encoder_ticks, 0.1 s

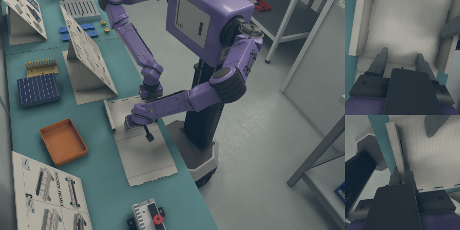R joints 95 4 58 103 -74 -68 44, 349 43 874, 1 0 -100, 96 -29 1, 12. L joints 98 34 46 94 -34 -41 -68, 464 91 870, -12 -49 -87, -97 25 0, 66. Torso joints 835. Base. Camera 877 742 1820, -46 -47 -75, -78 61 10
3126,2092,2708,3215,1210,1270,2545,12,3159,2430,2566,3117,1659,1580,1274,66,835,0,0,2048

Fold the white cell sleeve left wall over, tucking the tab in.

3110,2090,2701,3198,1207,1276,2530,9,3145,2426,2569,3106,1659,1583,1266,66,834,0,0,2048
